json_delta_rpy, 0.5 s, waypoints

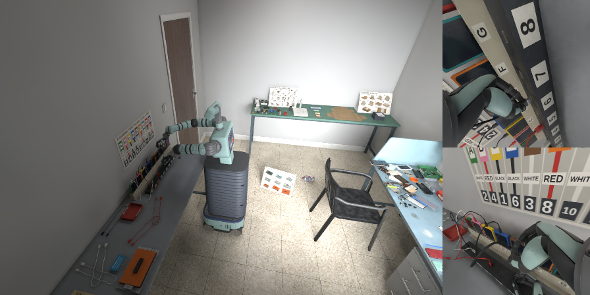R 589 125 1024, -23 69 -69, 97 20 -13, 0, tips 15 33 91, 16 44 91, 5 38 54. L 582 127 842, 7 91 -42, -99 13 11, 2, tips 12 -31 104, 18 -45 105, 2 -46 105. Base. Camera -325 1643 2147, 18 -81 -55, -98 -21 -1

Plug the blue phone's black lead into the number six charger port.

{"right": {"position": {"x": -0.3, "y": -0.4, "z": 0.2}, "rotation": {"roll": -0.1, "pitch": 0.0, "yaw": 0.0}, "thumb": {"thumb_x": 0.6, "thumb_y": 3.4, "thumb_z": -1.9}, "index": {"index_x": 0.5, "index_y": -3.0, "index_z": -1.4}, "middle": {"middle_x": 0.0, "middle_y": 0.0, "middle_z": -0.1}}, "left": {"position": {"x": -0.1, "y": -0.7, "z": 2.1}, "rotation": {"roll": 0.1, "pitch": -0.8, "yaw": 0.0}, "grip": 0.00, "thumb": {"thumb_x": 5.9, "thumb_y": -29.9, "thumb_z": -16.3}, "index": {"index_x": -1.3, "index_y": 17.7, "index_z": -8.8}, "middle": {"middle_x": 2.2, "middle_y": 13.1, "middle_z": -7.5}}, "base": {"forward": 0.0, "left": -0.2, "turn_left": 0.0}}
